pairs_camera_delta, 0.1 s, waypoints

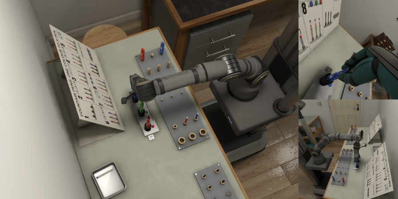R -58 -41 1329, -4 42 90, -25 -88 40, 8, tips 13 29 104, 18 49 106, 3 48 105. Base. Camera 2148, 3 -43 -90

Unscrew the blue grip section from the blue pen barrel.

position x=+1 y=+0 z=+1 rotation rx=+0.2 ry=-0.1 rz=-0.8 grip=-4 thumb thumb_x=+0 thumb_y=+4 thumb_z=+0 index index_x=+0 index_y=+1 index_z=-1 middle middle_x=+0 middle_y=-3 middle_z=+0 | base forward=+0 left=+1 turn_left=+0.0
